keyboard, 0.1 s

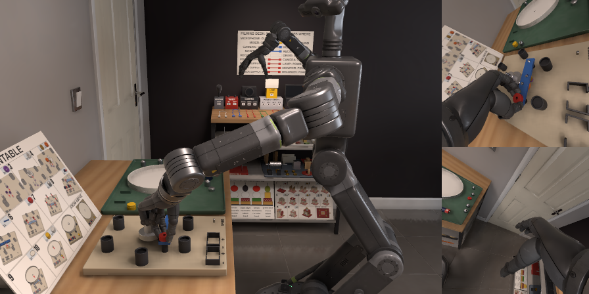R 150 170 1711, 0 100 0, -97 0 24, 96, tips 15 -12 123, 21 106 124, 4 106 125, -13 107 122, -28 104 102. L -131 455 806, 0 100 0, 66 0 -75, 17, tips 16 -30 124, 24 -61 125, 7 -63 125, -9 -40 60, -21 -40 54. Base. Camera 524, 0 28 96, 100 -1 0

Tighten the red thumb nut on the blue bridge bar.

L> a1 e2 x16
